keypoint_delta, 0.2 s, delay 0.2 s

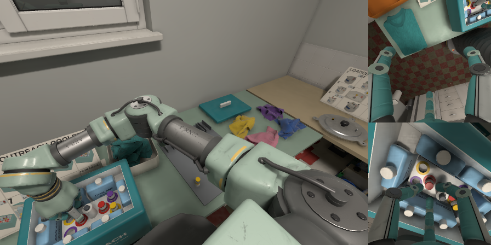R -347 543 186, -5 100 0, 86 4 50, 31, tips 0 -23 146, 20 11 147, -20 11 147. L -602 192 -66, 0 100 0, 79 0 62, 142, tips 0 82 147, 71 -41 147, -71 -41 147. Base. Head -38 41. Camera 733, 0 66 75, 100 0 0

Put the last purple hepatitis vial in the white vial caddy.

R525442518496500497504501501t500499500i501501500m499501500 L500500500 B500500500 E501500
